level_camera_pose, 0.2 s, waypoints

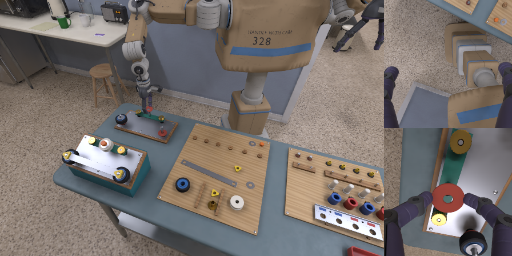R -220 683 816, 0 100 1, -15 1 -99, 38, tips 0 -27 146, 0 27 146. L 574 312 702, 0 100 0, -99 0 -11, 126, tips 0 75 146, 0 -74 147. Base. Camera 1653, 0 71 70, 100 0 0
R445671454500600501485501401038t500500500i500500500 L643578426500600500401500489126t500500500i500500500 B500500500

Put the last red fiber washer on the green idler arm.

R444672454500600500485500401023t500506499i500490497
